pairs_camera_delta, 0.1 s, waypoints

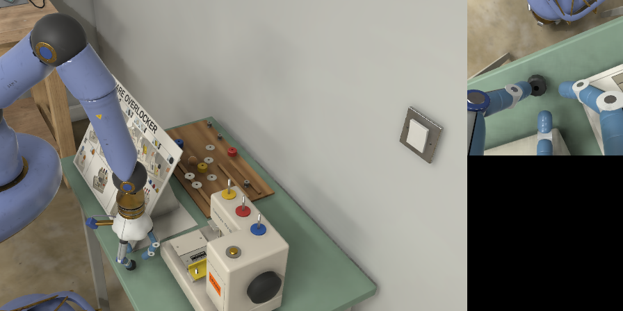R -241 241 1320, -8 78 62, 37 -55 75, 35, tips 0 -26 146, 22 13 147, -22 13 147. Base. Camera 1037, 4 -79 -61

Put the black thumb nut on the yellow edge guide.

position x=-6 y=+7 z=-7 rotation rx=+0.2 ry=+0.1 rz=+0.0 grip=+1 thumb thumb_x=+0 thumb_y=+0 thumb_z=+1 index index_x=+0 index_y=+0 index_z=+0 middle middle_x=+0 middle_y=+0 middle_z=+0 | base forward=+0 left=+0 turn_left=+0.0
